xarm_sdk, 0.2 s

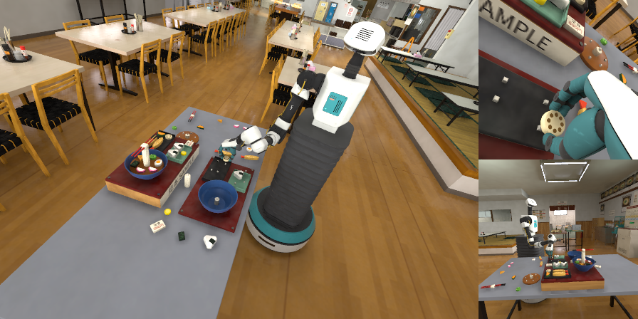R 435 -375 833, -1 -1 -100, 8 -100 1, 29, tips 15 24 124, 23 67 125, 7 68 125, -10 43 55, -22 42 50. Base. Camera 1259 35 1602, -71 -29 -64, -50 85 17
arm.set_servo_cartesian([434.8, -375.1, 832.5, 179.6, 0.6, 4.7])
arm.set_gripper_position(253)
arm.move_thumb(14.6, 23.7, 124.0)
arm.move_index(23.3, 67.0, 125.0)
arm.move_middle(6.7, 67.7, 125.3)
arm.move_ring(-10.1, 43.3, 55.5)
arm.move_little(-21.9, 41.8, 50.5)
base.move(0.0, 0.0, 0.0)

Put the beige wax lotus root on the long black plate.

arm.set_servo_cartesian([435.6, -371.4, 818.5, 179.7, 0.5, 4.7])
arm.set_gripper_position(120)
arm.move_thumb(15.6, 39.9, 120.0)
arm.move_index(21.9, 58.0, 122.4)
arm.move_middle(6.6, 59.8, 122.8)
arm.move_ring(-10.4, 42.8, 55.6)
arm.move_little(-21.3, 41.4, 50.7)
